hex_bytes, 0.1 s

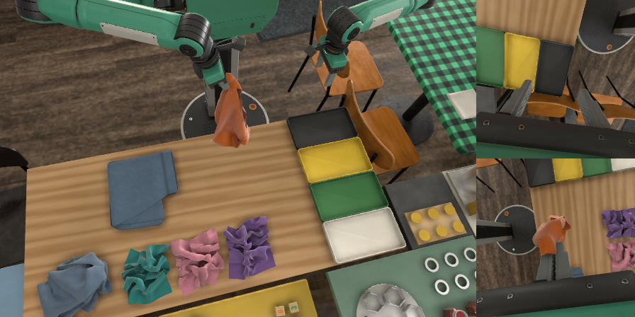R -13 747 565, 33 94 8, 24 -1 -97, 3. L 314 859 701, 0 100 0, -24 0 97, 70. Base. Camera 1293, 3 91 41, 100 -3 0

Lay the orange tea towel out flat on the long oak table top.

7FB8017FF800800800F868427E284A7FE8CA7FF6CA800800800
